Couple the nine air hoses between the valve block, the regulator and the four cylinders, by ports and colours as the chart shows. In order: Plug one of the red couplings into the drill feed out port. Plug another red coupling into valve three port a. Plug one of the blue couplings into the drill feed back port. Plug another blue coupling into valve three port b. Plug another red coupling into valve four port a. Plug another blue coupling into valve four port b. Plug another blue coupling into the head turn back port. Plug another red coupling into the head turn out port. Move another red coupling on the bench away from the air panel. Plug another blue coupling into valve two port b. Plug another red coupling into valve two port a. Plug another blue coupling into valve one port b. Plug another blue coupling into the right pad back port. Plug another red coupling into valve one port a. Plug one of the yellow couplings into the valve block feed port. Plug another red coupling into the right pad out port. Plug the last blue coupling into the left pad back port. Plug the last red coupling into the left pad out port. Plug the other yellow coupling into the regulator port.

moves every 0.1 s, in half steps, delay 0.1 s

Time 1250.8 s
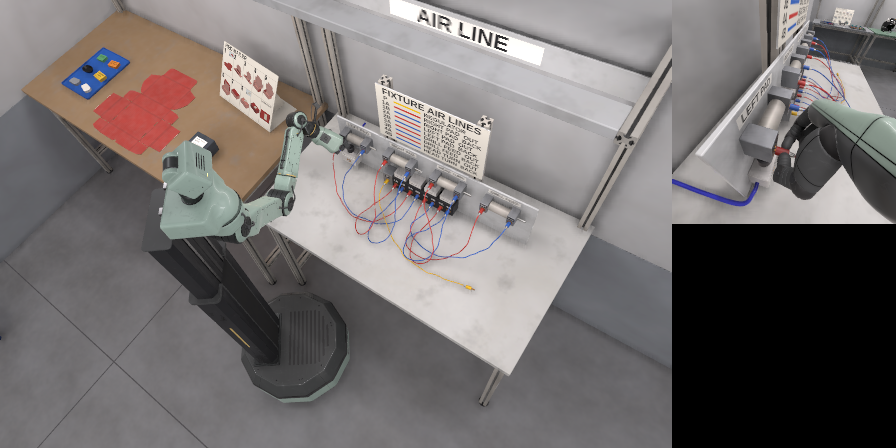C559 R435934603521589541576512436000t522542628i524567631m508554575r487552567e375910519

R506498511
R508498513
hold
R511498514
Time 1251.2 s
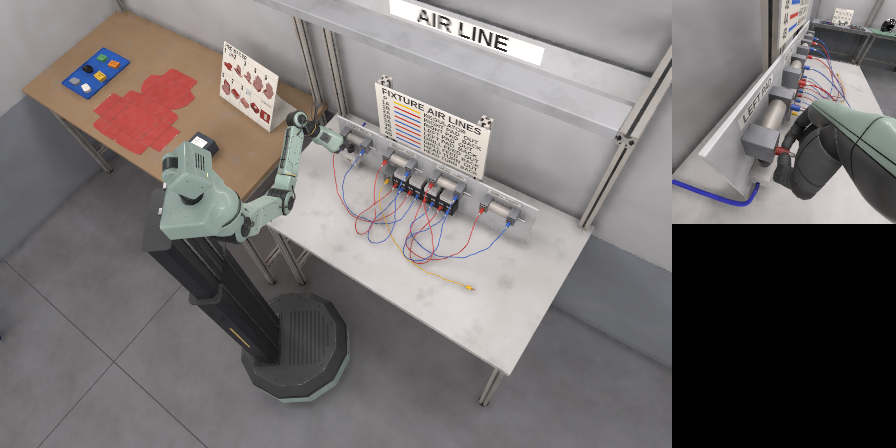C559 R435933603521589541576512436000t521542628i524568631m508554575r487552567e375910519

R511498516
R511498518
R514500520
R514500520
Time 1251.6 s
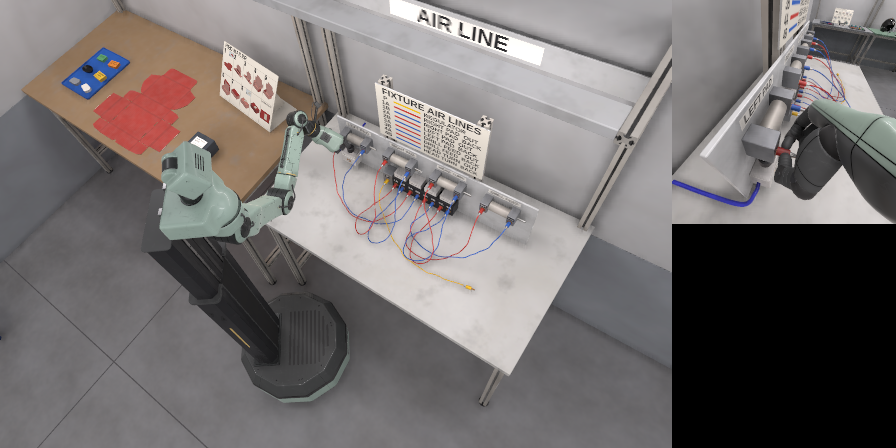C559 R435933604521589541576512436000t520543628i524568631m508554575r487552567e376909520

R514500520
hold
R514500520
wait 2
R506500511
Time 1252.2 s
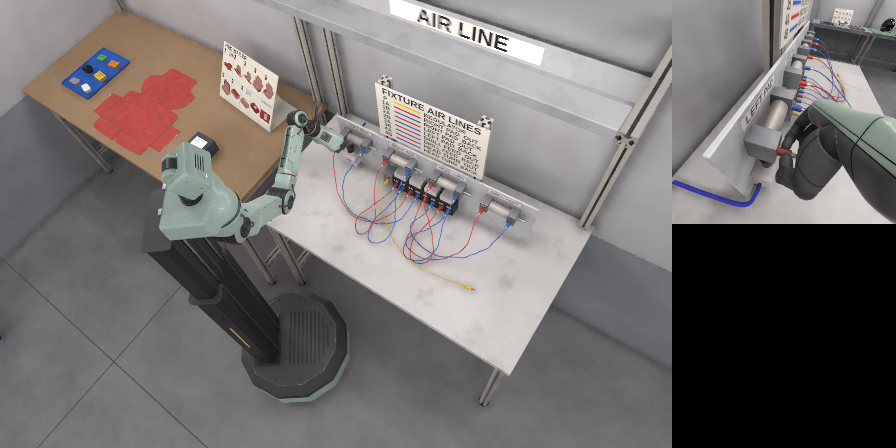C559 R435933604521589541576512436000t518543628i524568632m508554575r487552567e376909520

R501502504
R497502496
R495502493
R495500493t505523487i505477484
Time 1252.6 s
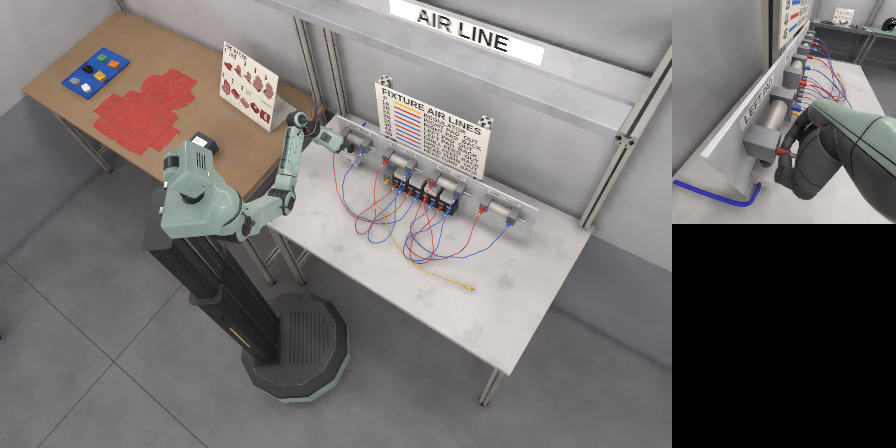C559 R435934604521588541576512436000t521543628i525568632m508554575r487552567e375910519

hold
hold
R497500496t502512494i502487493
R498500498t501500500i500499500
Rt500499500i500501500
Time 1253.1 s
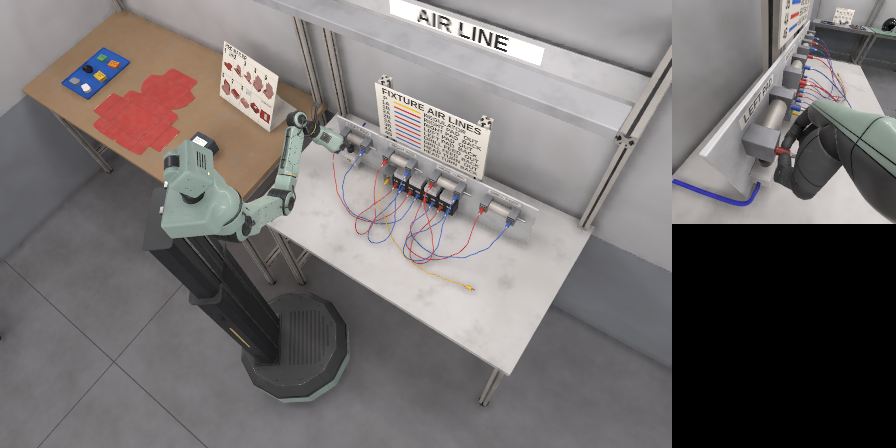C559 R435934604521589541576512436000t521542628i524568632m508554575r487552567e375910519

hold
Rt500499499i500501499
R500502500t500499500
Rt501495500i500505500m500500501r500500501
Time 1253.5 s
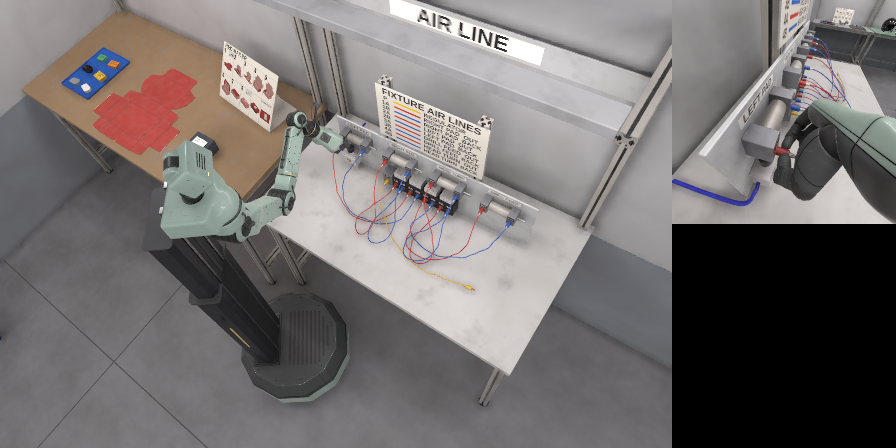C559 R435934604521589541576512436002t521541628i524570632m508554575r487552567e375910519

Rt501491500i499510499m500499506r500498505
Rt501492501i499510499m500498509r500497508
Rt500497500i499505499m500498509r500497508
R500496498t501500500m499500507r500499506
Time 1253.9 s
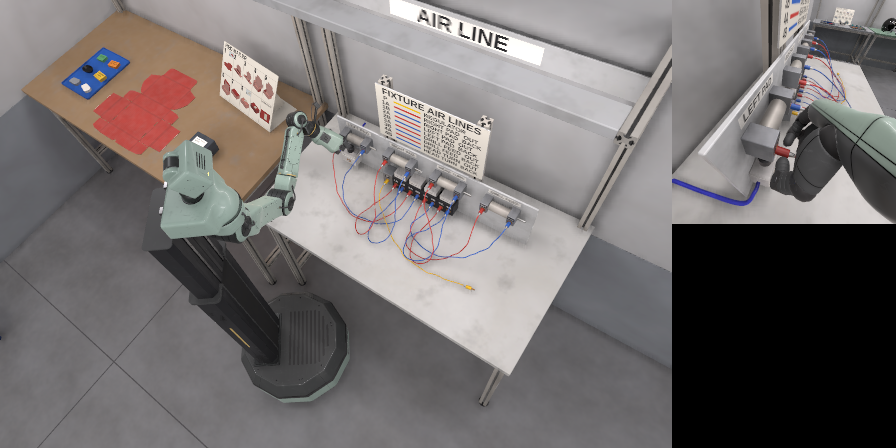C559 R435934604521589541576512436014t522532629i523579631m508552582r487549574e375910519

R497486492m499501505r500500504
R493476485500498500500r500500503
R488470476499492496500m500500502
R484468468499484492500
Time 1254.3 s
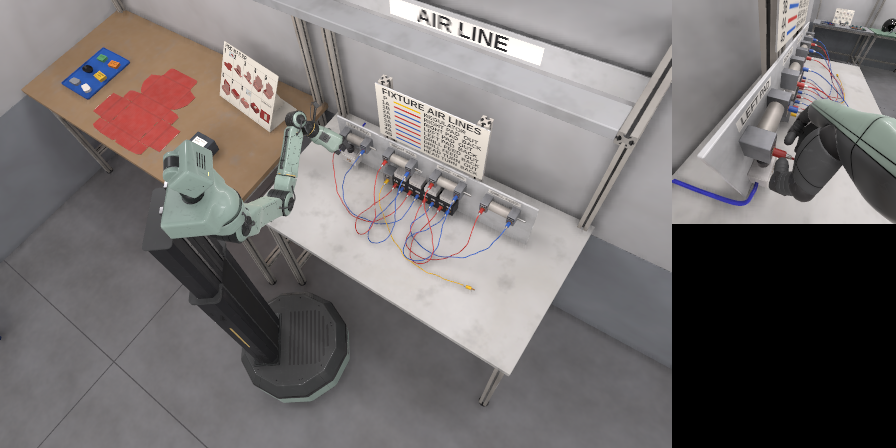C559 R434930601521589541577511437014t523533628i523580630m508552589r487548579e374912517

R481472461498478490500
R481476450496476489500
R488478431496482489500
R500480415498490490500
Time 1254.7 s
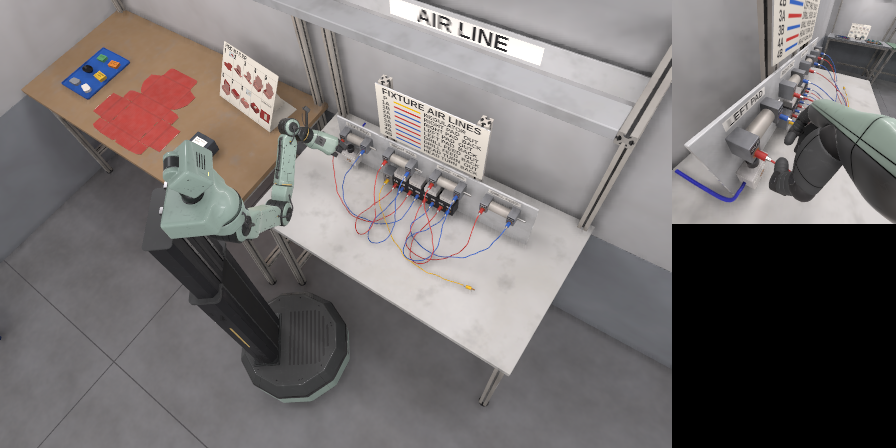C559 R429924591521588543587504450014t523533628i523580630m508552589r487548580e370920506

R510486407499496492500
R520490405499496494500
R527492408499496494500
R529494410499498494500
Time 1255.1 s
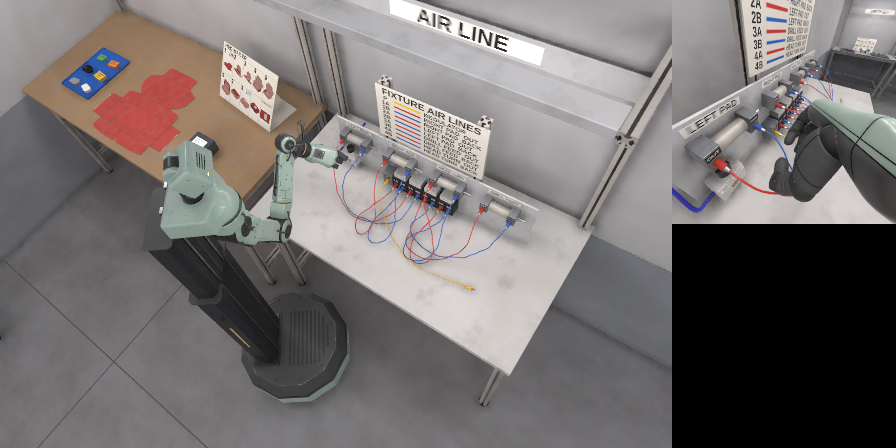C559 R432920571523587544589499455014t523533628i523580630m508552589r487548580e369928491

R531494411497498494500
R536496413497498494500
R540500416499506496500
R544502415500512498500
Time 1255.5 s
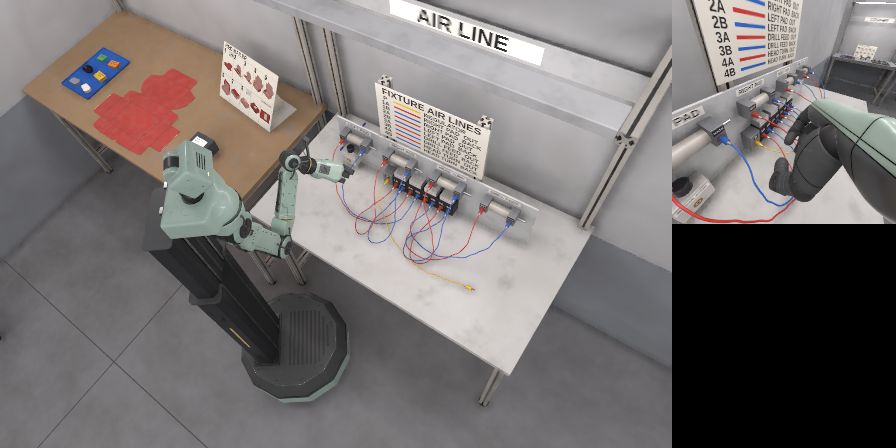C559 R439919551526586543590495456014t523533628i523580630m508552589r487548580e369932478

R547502417498516498500
R549500419498518500500
R549502420498520500500
R552502422498520500500
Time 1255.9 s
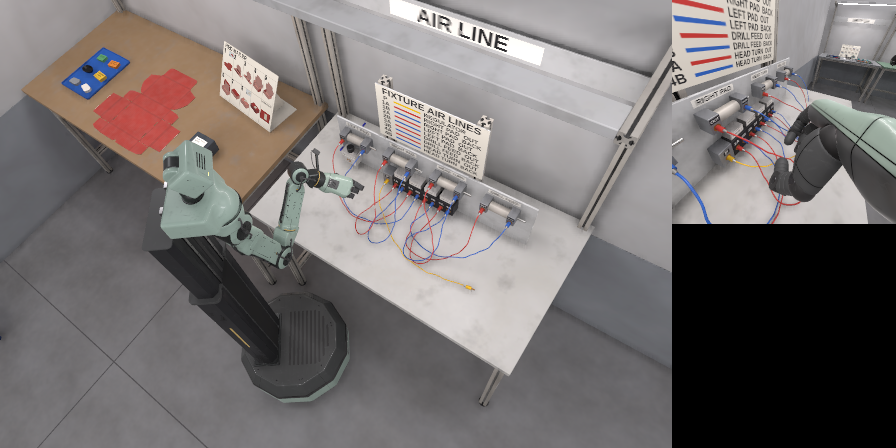C559 R450919532531586540584495446014t523533628i523580630m508552589r487548580e370934472

R552502422498518500500
R552504422498518500500
R554504424498520500500
R558504427498520500500
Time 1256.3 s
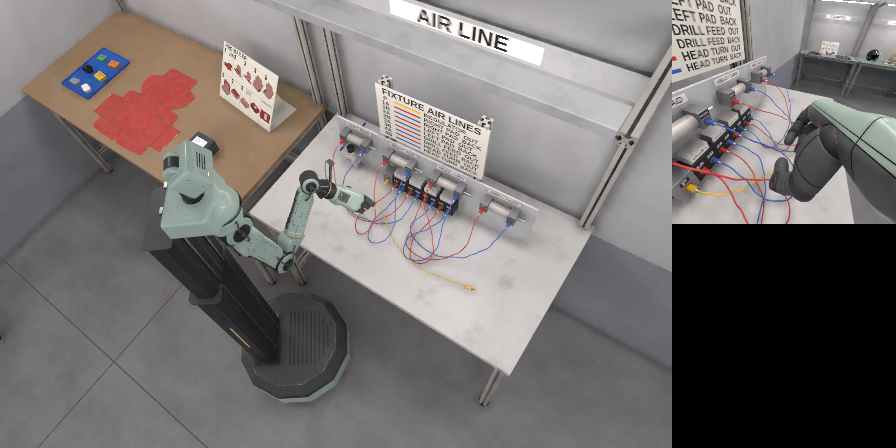C559 R461920515535587535576495435014t523533628i523580630m508552589r487548580e373934468

R561504429498518500500
R563504430498518500500
R565504432498520500500
R568504434498520500500
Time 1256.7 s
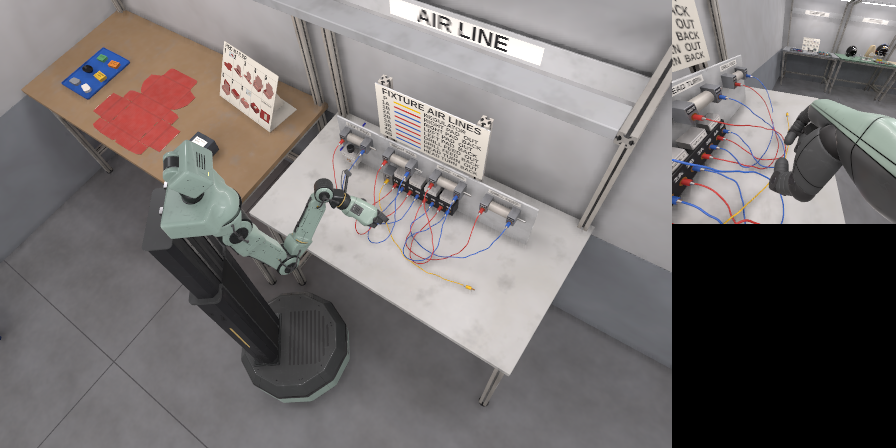C559 R475921498538588529567496426014t523533628i523580630m508552589r487548580e379933467

R570504435498520500500
R570502437500520500500
R573502443500522500500
R576506444500524500500
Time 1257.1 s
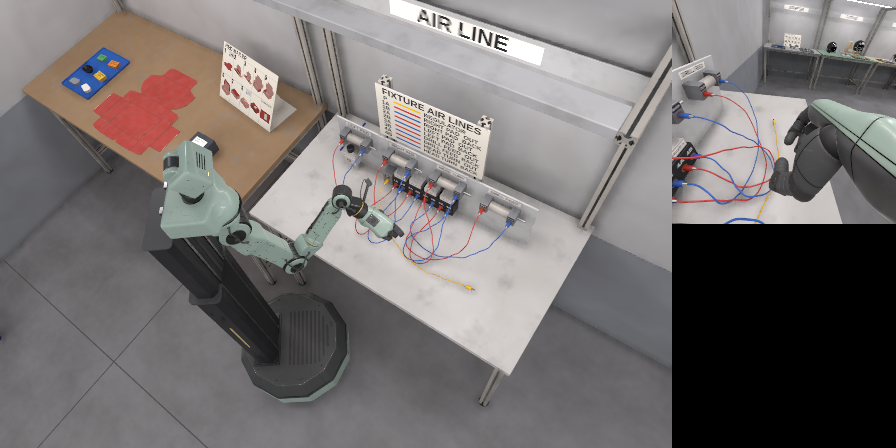C559 R490922483541588524555497417014t523533628i523580630m508552589r487548580e389930467

R578508446500526500500
R578508446500526500500
R578508448500528500500
R579512450500528500500
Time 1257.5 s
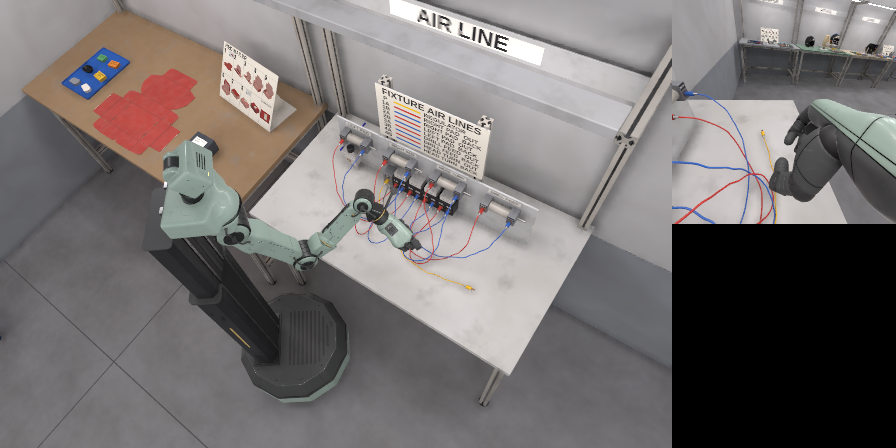C559 R508924470544588516538498408014t523533628i523580630m508552589r487548580e402924467

R579514452500526502500
R579514452500526502500
R581514454500526500500
R582514456500526500500
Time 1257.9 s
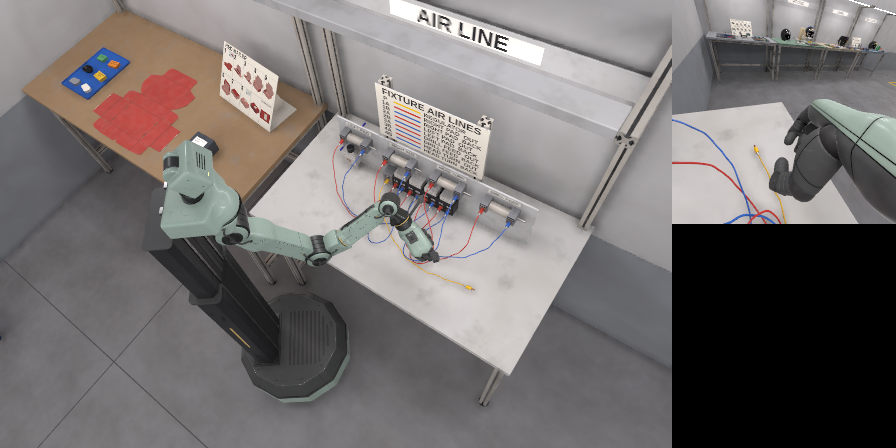C559 R525927459545589508519499402014t523533628i523580630m508552589r487548580e417915466

R576514460502524500500
R569514466502522500500
R562512471500520500500
R557508478500518500500
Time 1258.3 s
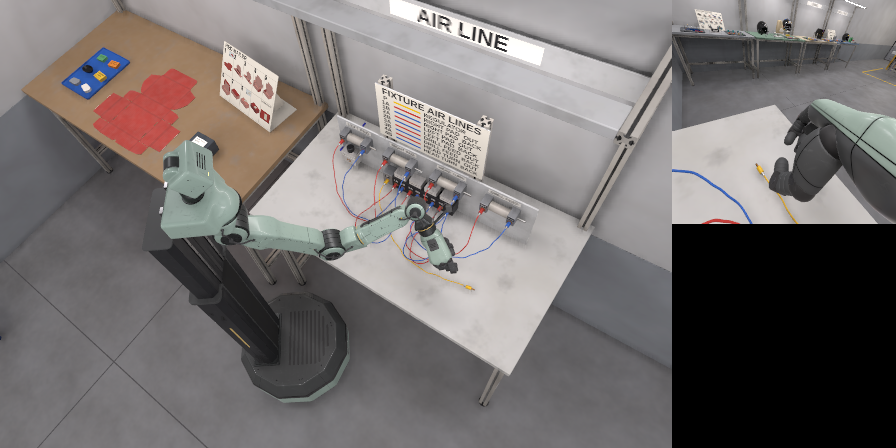C559 R541931449544590501501500400014t523533628i523580630m508552589r487548580e432902465

R552508481500516500500
R542506485500512500500
R533504490500508500500
R518500497
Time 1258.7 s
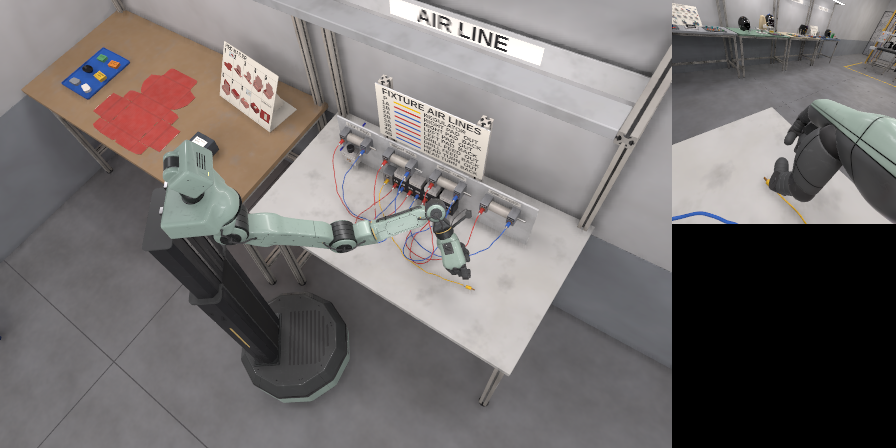C559 R552933444544590496490500400014t523533628i523580630m508552589r487548580e442889465

R504498499500502498500
R500498502
hold
hold
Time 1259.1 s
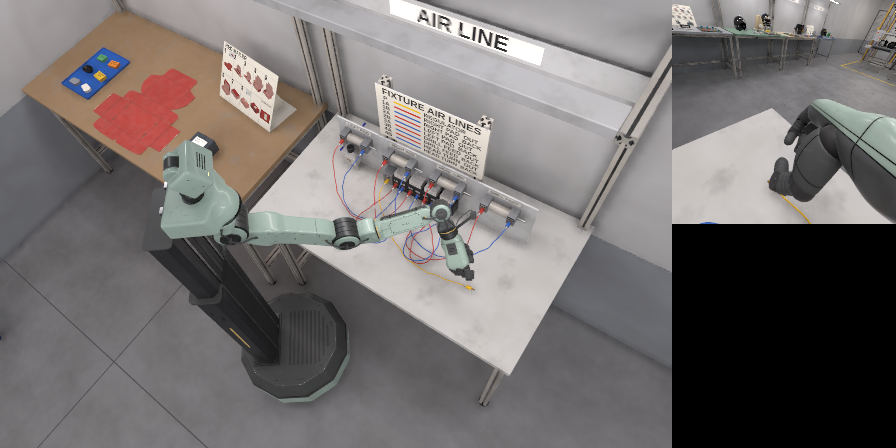C559 R553933444544590495489500401014t523533628i523580630m508552589r487548580e443888465

R500502500
R500506500e500506500
R500516500e500516500
R500528500e500530500
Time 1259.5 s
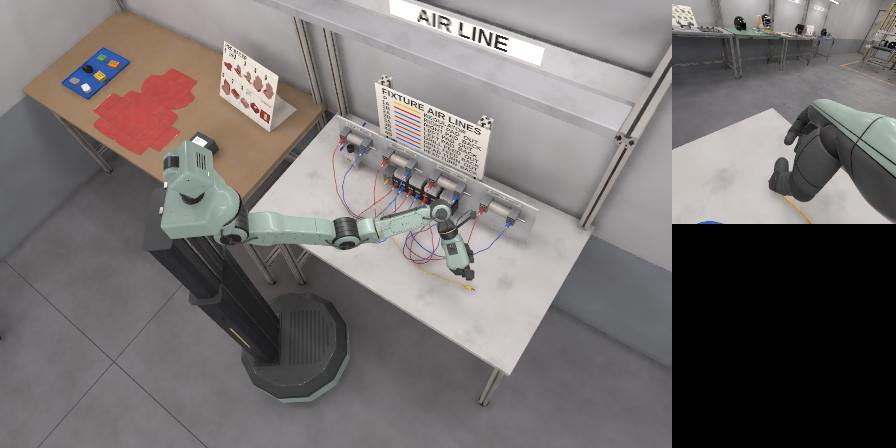C559 R553934444544590495489500401014t523533628i523580630m508552589r487548580e442890465

R500540500e500538500
R500548500e500540500
R500546500e500540500
R500544500e500540500
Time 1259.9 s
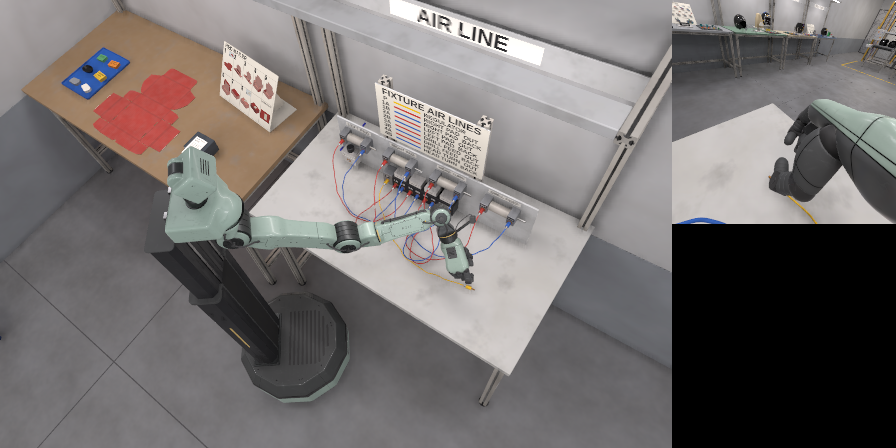C559 R553943444544590495489500401014t523533628i523580630m508552589r487548580e442898465

R500542500e500540500
R500540500e500540500
R500536500e500540500
R500536500e500540500
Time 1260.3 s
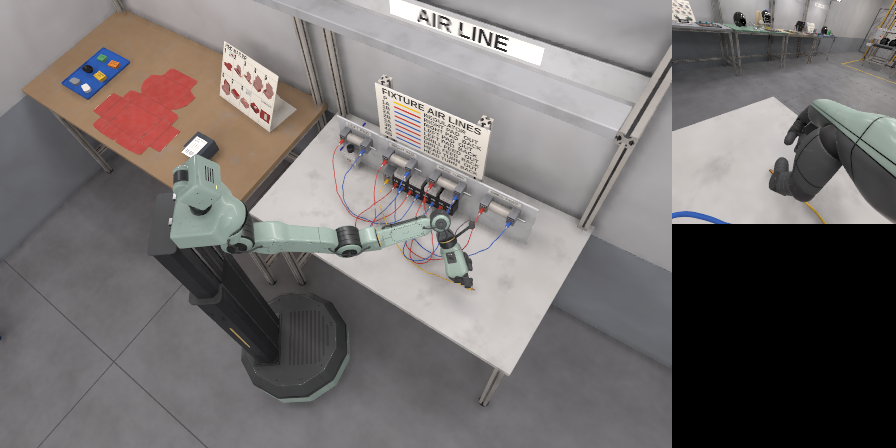C559 R553953444544590495489500401014t523533628i523580630m508552589r487548580e442907465

R498540500e500540500
R498538500e500538500
R500536500e500536500
R500536500e502536500
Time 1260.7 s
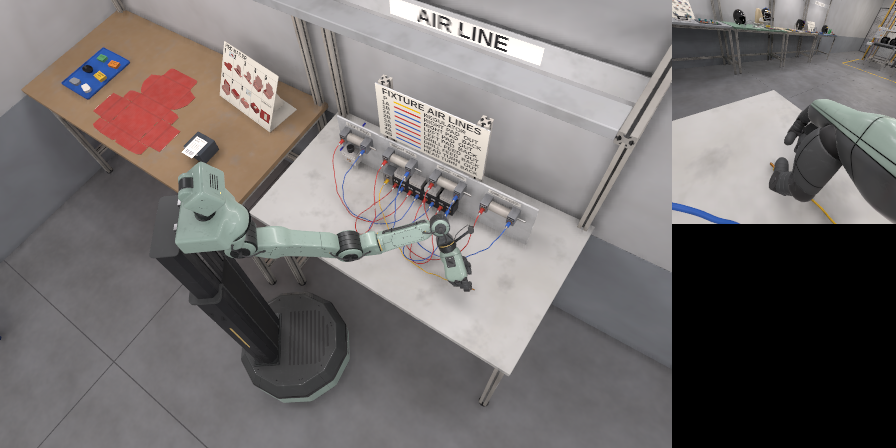C559 R553961444544590495489500401014t523533628i523580630m508552589r487548580e442916465

R500536500e502538500
R500538500e500540500
R500538500e500540498
R500538500e500540498
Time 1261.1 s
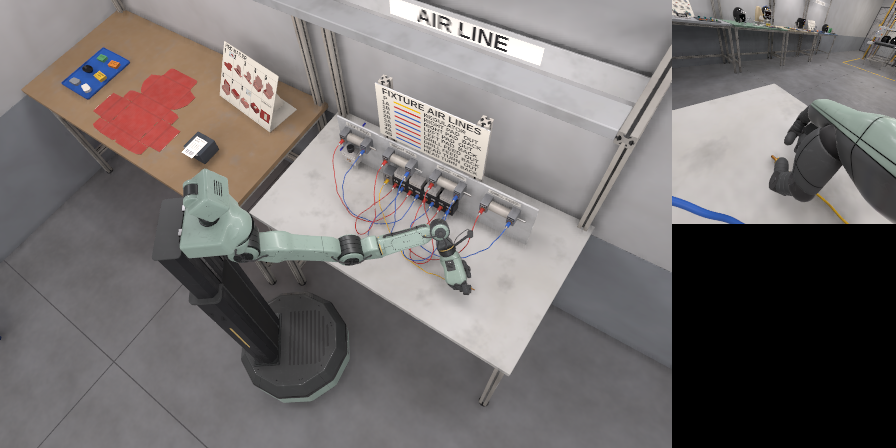C559 R553970444544590495489500401014t523533628i523580630m508552589r487548580e442924465

R500530500e502538500
R500518500e502530500
hold
hold
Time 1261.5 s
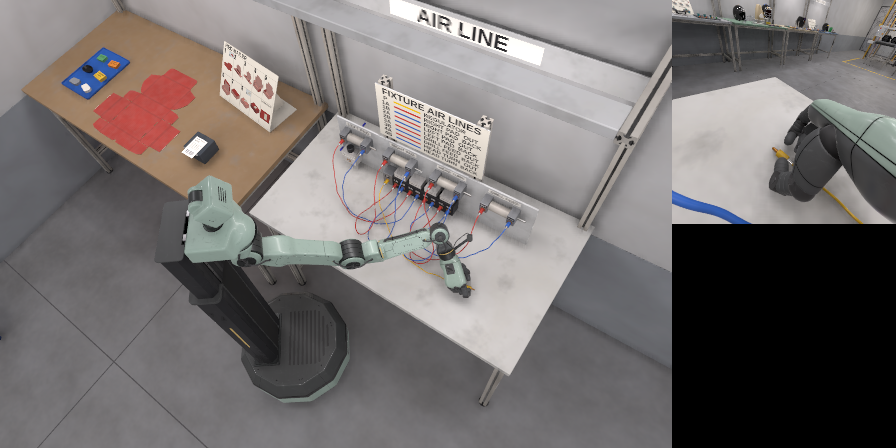C559 R553975444544590495489500401014t523533628i523580630m508552589r487548580e442931465

hold
hold
hold
R500506498
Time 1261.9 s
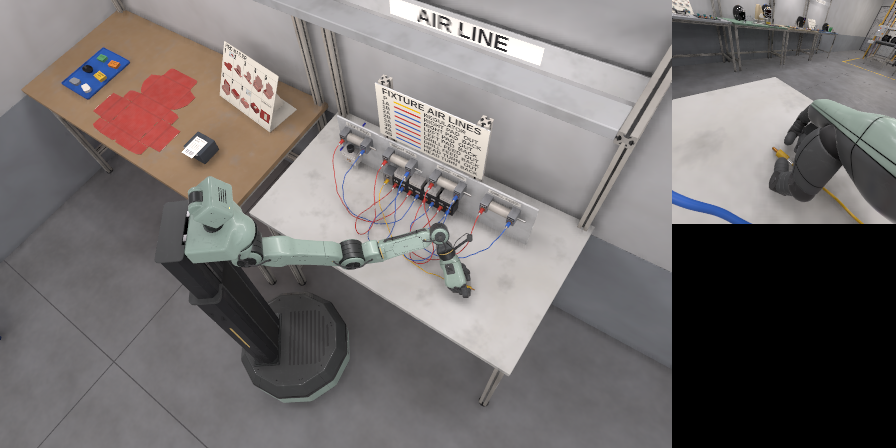C559 R553975444544590495489500401014t523533628i523580630m508552589r487548580e443930465

R500508498500502500500
R500512498
R500514500500502500500
R500514500
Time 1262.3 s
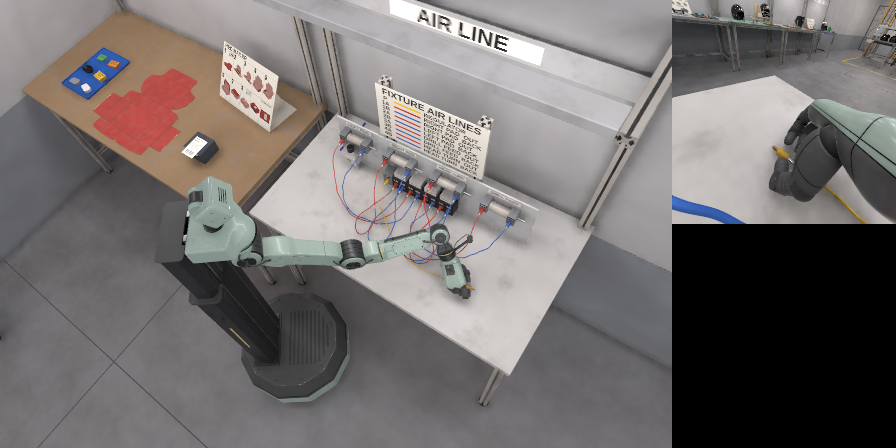C559 R553978444544590495487500401014t523533628i523580630m508552589r487548580e443930465

R500512500500504500500
R500512498
R500508498
R500506498
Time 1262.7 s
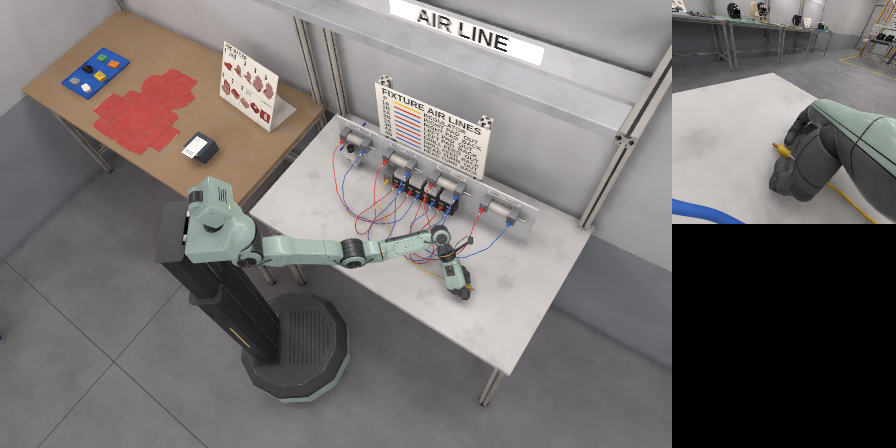C559 R553980444544590494486500401014t523533628i523580630m508552589r487548580e443929466

hold
hold
hold
R498502500
R498504500
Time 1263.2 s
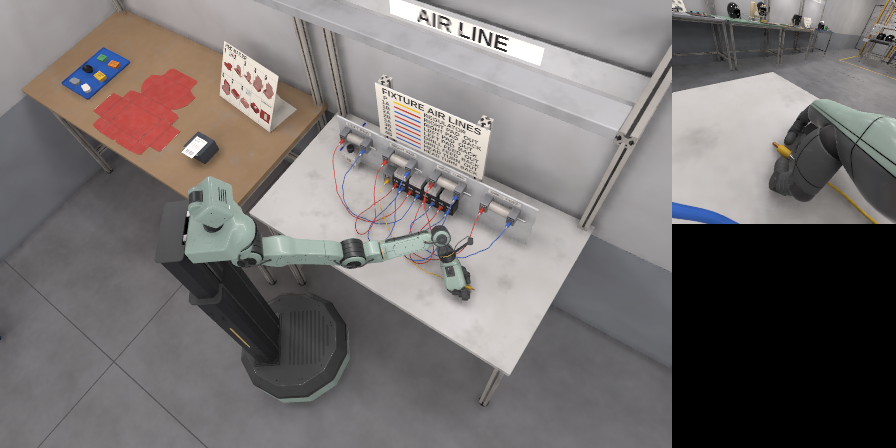C559 R553980443544590494486500401014t523533628i523580630m508552589r487548580e443929465

R500506500
Rt499501500i500499500
Rt499501501
hold
R500504500
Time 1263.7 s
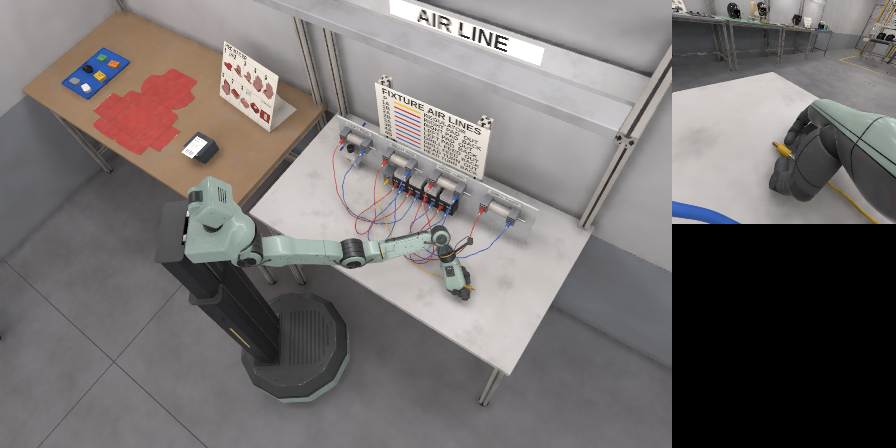C559 R553980444544590494486500401012t523534629i523579630m508552589r487548580e444929465

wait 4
Rt499502500i500497500
Rt500504500i501495500
hold
Ri501495500
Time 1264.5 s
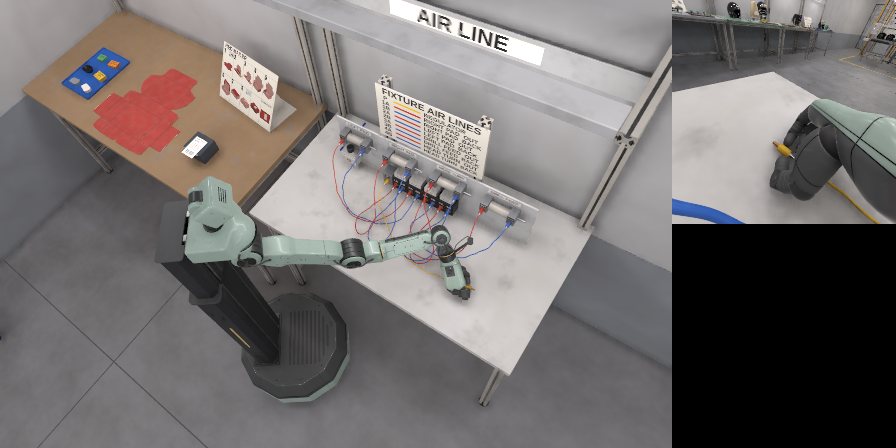C559 R553980444544590494486500401007t523537628i524575630m508552589r487548580e444929466

Rt499502500i500495500
Ri500495500
Rt499502500i500495500
Rt499499500i500499500
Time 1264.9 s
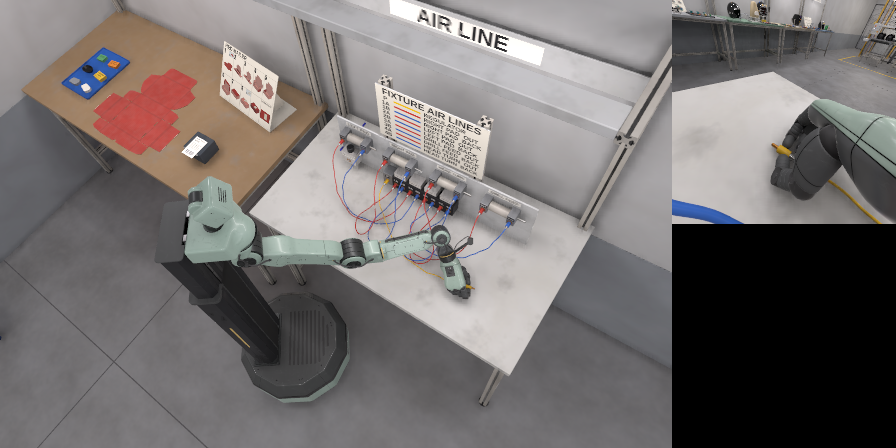C559 R553980444544590494486500401003t523539628i524570631m508552589r487548580e444929466

Rt500501499i500498498m500500498r500500498
Rt500502499m500500496r500500496
Rt500504499i501497499
Rm500500496r500500496
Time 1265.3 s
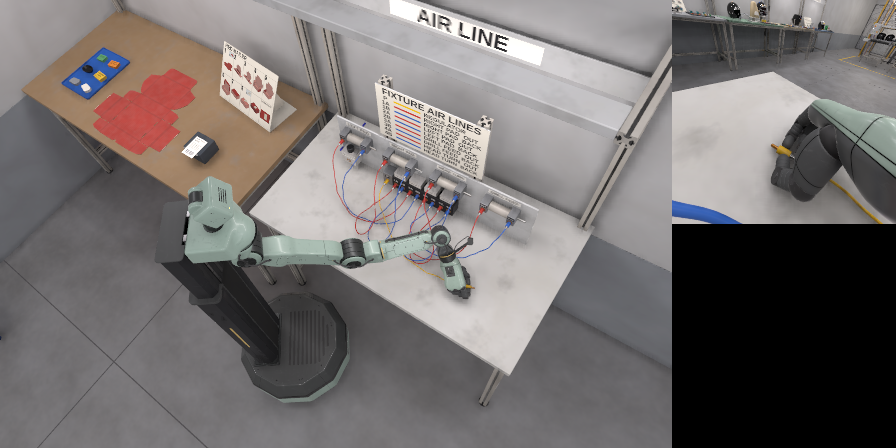C559 R553981444544590494486500401003t523539628i524569630m508552586r487548576e444929466

Rm500500496r500500497
Ri500497499m500500496r500500497
R500504500m500500496r500501497
Ri500496499m500500497r500501497
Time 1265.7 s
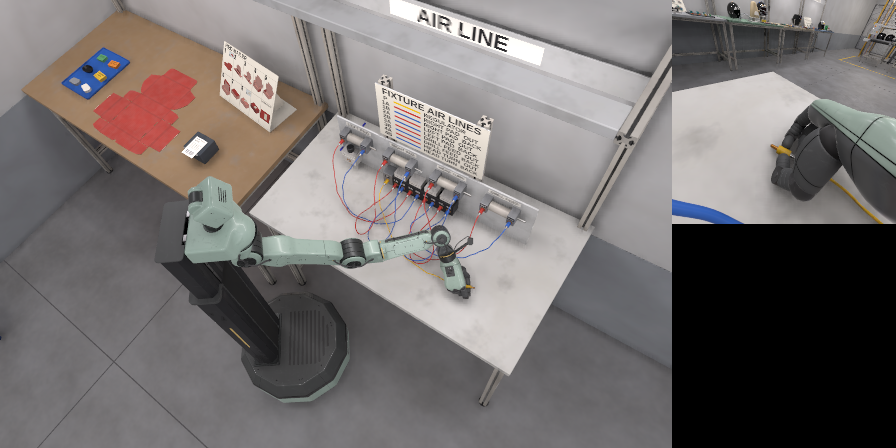C559 R553981444544590494486500401002t523540628i525569630m508552581r487549572e444929466

Rm500501497
Rr500501498
hold
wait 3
R500500500t501506498i501494497
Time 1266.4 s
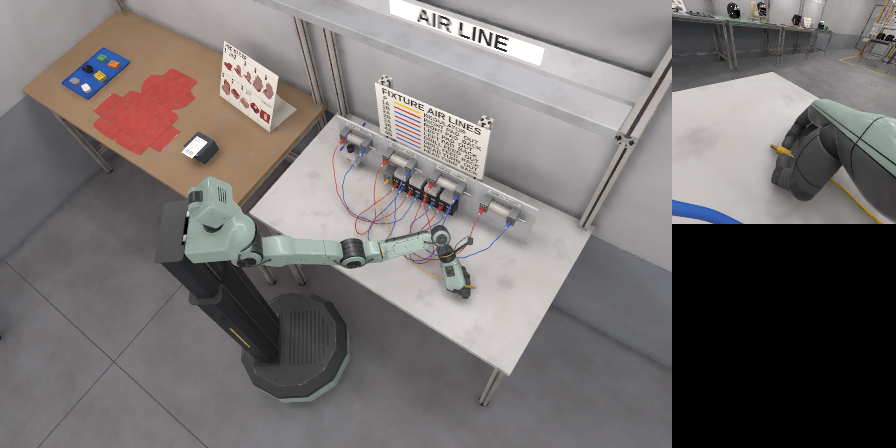C559 R553981444544590494486500401002t523539628i524568631m508553578r487550569e444929466

R500494500t501510496i502491495r500501500
R500490500m500501499r500501499
R500486500t501506498i501494497m500501498
R500484500t501505499i500495498r500501498
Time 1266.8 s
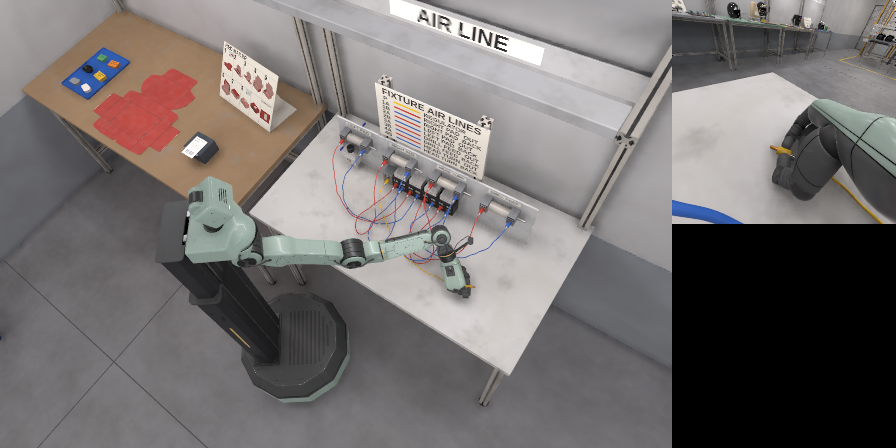C559 R553979444544590494486500401001t522541627i525568630m508554577r487551569e443929466

R500484500
R500484500t502505499
R500484500t502505498
hold
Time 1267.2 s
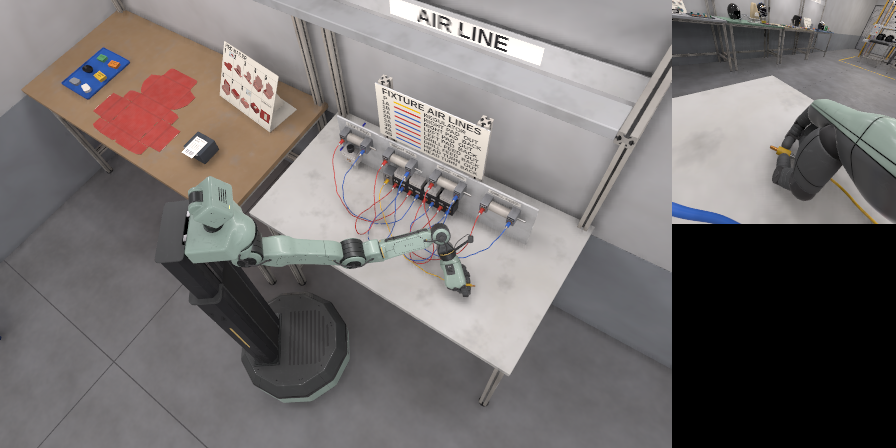C559 R553976444544590494486500401002t522540628i524568631m508554576r487552567e443929466

hold
R500500500
hold
R498498500
R492496499500498500500
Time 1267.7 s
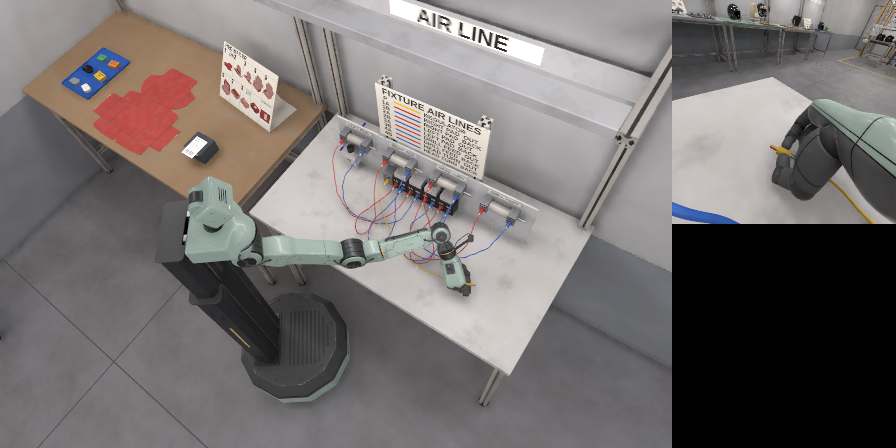C559 R553975444544590494486500401002t523540628i524568631m508554576r487552567e443929466

R484494501500496500500
R473488498500494498500
R465484498501490496500
R455484498502486498500t501506498i501494497
